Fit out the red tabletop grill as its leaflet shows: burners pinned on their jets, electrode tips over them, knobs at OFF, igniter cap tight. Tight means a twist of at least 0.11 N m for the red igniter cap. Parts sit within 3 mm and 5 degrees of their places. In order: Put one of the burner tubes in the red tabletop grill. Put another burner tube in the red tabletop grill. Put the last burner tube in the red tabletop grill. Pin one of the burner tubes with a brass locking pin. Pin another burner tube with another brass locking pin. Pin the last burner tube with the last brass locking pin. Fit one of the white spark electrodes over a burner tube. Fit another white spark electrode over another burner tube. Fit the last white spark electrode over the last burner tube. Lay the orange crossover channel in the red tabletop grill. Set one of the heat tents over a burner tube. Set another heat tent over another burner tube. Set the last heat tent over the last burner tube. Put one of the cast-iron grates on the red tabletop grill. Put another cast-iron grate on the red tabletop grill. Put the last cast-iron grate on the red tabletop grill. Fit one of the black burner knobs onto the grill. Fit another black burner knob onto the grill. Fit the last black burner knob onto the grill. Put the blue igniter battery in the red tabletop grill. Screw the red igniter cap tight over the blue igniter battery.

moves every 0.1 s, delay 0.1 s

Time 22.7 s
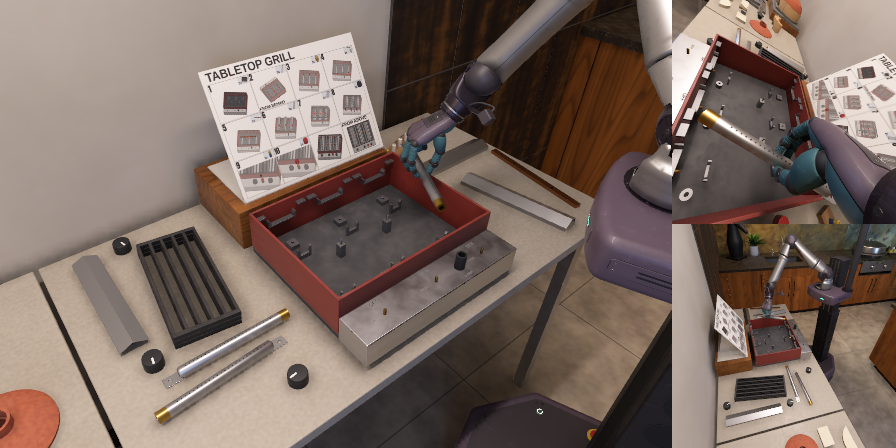C539 R549662496500600500403500477016t514531624i523562625m506562625r490543556l478542551e617537481

R496508498499479500500e473510501
R499512499499479500500e473513502
R500513500499480499500e472515502
R501513500499479499500e471516500
R501513499499481499500e472516499
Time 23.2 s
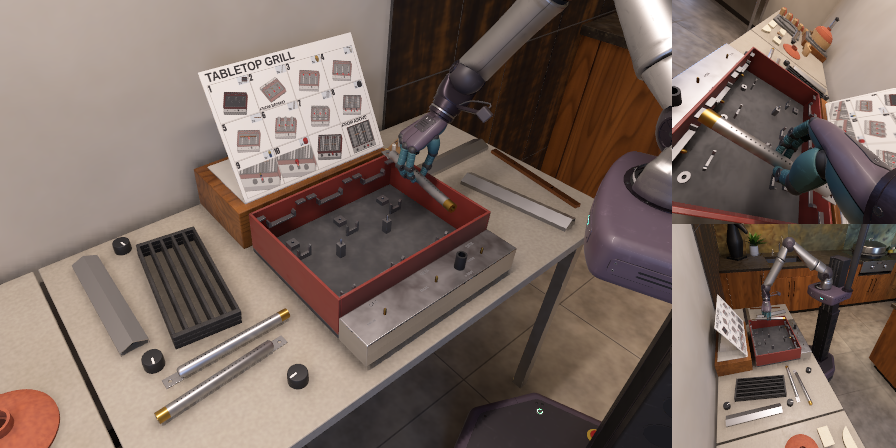C539 R547665496500600499412500452016t514531624i523562625m506562625r490543556l478542551e608540482

R501509498499486500500e479512499
hold
R501501499500497500500
hold
hold
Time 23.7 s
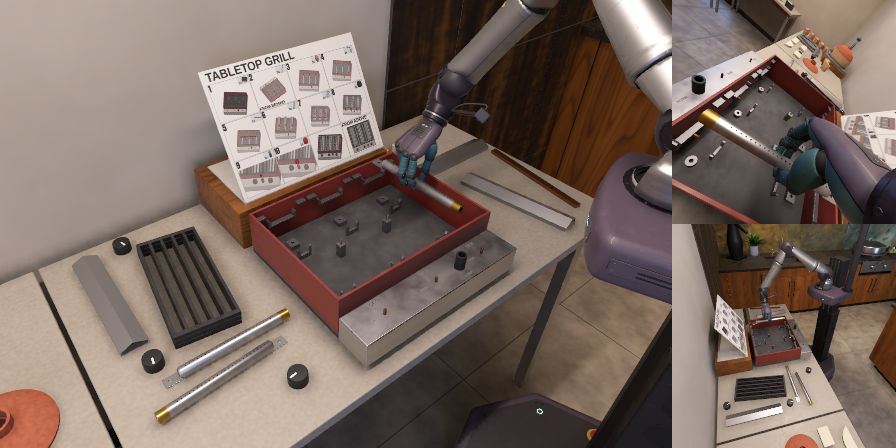C539 R547669496501600498422500437016t514531624i523562625m506562625r490543556l478542551e601544481

hold
R501505499
R501511499500501500500
R501516500499502499500
R501518501
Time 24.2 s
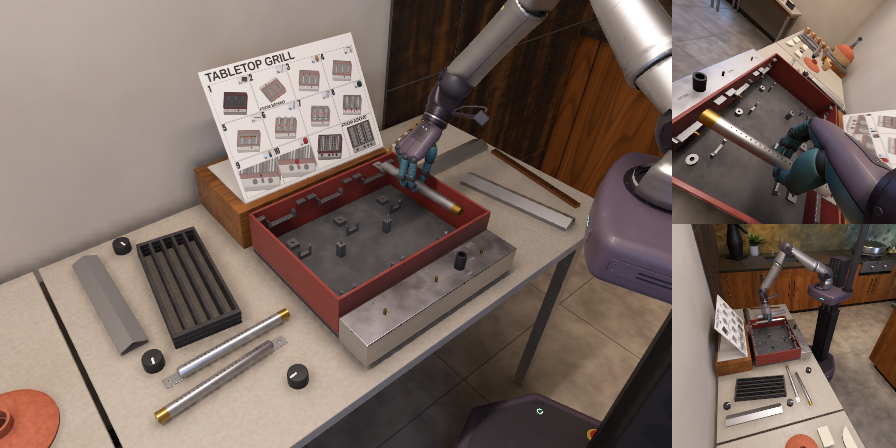C539 R548671496501600498422500437016t514531624i523562625m506562625r490543556l478542551e601546482

R501518501
R501519500
R501519500
R501520499e499518508
R501520499e500518508
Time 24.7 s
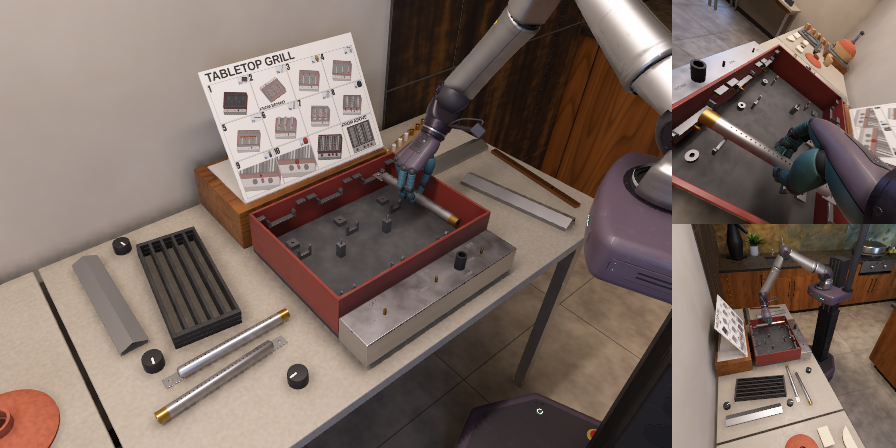C539 R548680497502600497421500438016t514531624i523562625m506562625r490543556l478542551e599553485

R502521499
R501520498e494517505
R501520498e489515502
R501514498e489511500
hold
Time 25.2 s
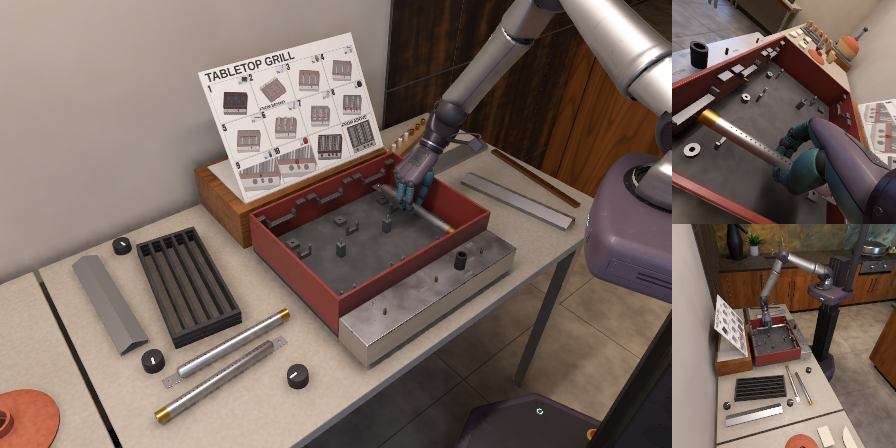C539 R548688496502600497421500438016t514531624i523562625m506562625r490543556l478542551e598559487

hold
hold
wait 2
R500501500
R500504500500501500500
R500507500
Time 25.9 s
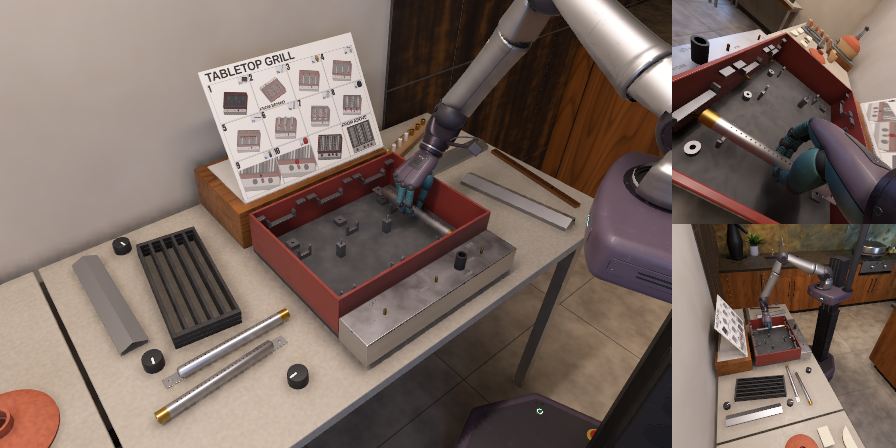C539 R548689496502600497421500438016t514531624i523562625m506562625r490543556l478542551e596560487

R500507500
R500507501501501500500
R500507500
R501505499
R503502496
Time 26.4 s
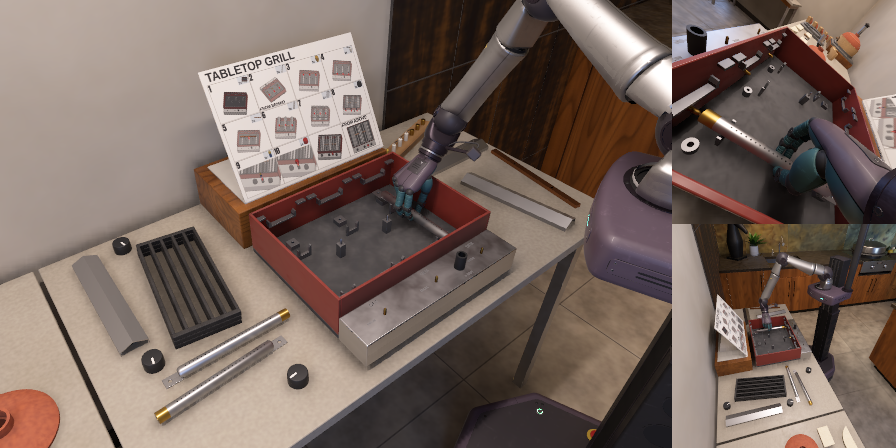C539 R548693497502600498420501439016t514531624i523562625m506562625r490543556l478542551e595563488

R504500495
R504499494
R504499495
R505499494
R505499494
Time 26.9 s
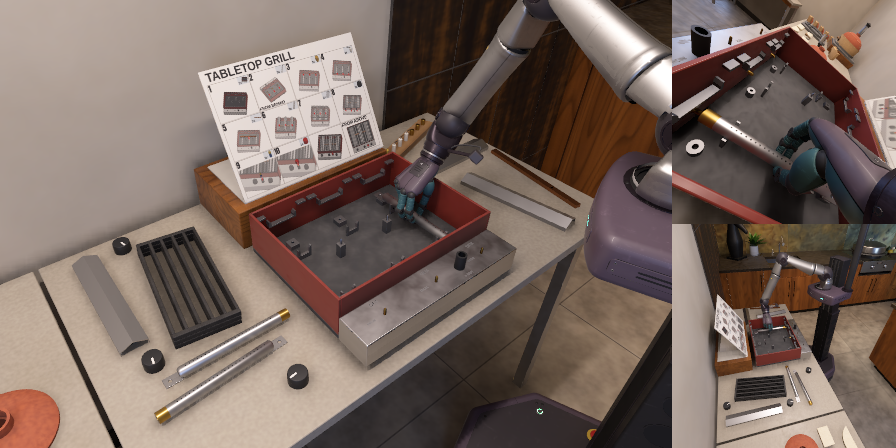C539 R549693495502600498420501439016t514531624i523562625m506562625r490543556l478542551e596563488

R505498494
R504498495
R503499496
R502499497
hold
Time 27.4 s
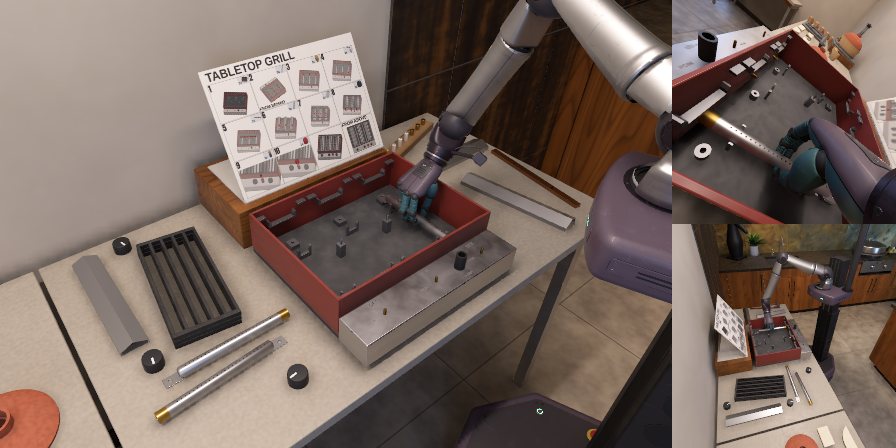C539 R550693493502600498420501439016t514531624i523562625m506562625r490543556l478542551e597562488

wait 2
R501500498
R502500497499500500500
hold
R502500497
Rt504525491m500486494
